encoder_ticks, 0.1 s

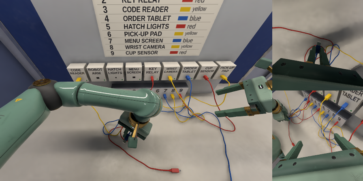R joints -43 79 64 130 132 -79 -5, 392 -324 211, 35 54 -77, 83 -55 0, 108. L joints 90 5 -94 107 135 -134 -57, 344 20 70, -5 32 -95, 50 83 25, 14. Torso joints 280. Base. Head -3 44. Camera 171 -5 499, 72 -4 -70, -5 -100 0
1564,2945,2773,3527,3548,1151,1991,108,3069,2109,976,3269,3588,528,1403,14,280,0,0,2048,2013,2550

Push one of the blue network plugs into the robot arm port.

1564,2945,2773,3527,3549,1151,1991,108,3086,2140,1003,3266,3618,566,1427,0,280,0,0,2048,2013,2549
